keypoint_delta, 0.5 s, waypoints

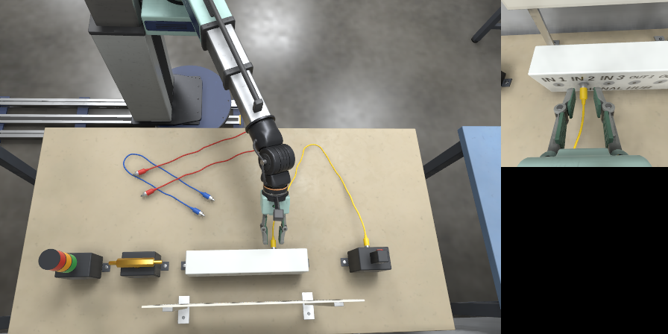R 125 1001 161, 3 66 -75, -100 0 -4, 31. Camera 1073, 6 94 34, 100 -6 0

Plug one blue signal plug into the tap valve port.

R307489514593500566614499507
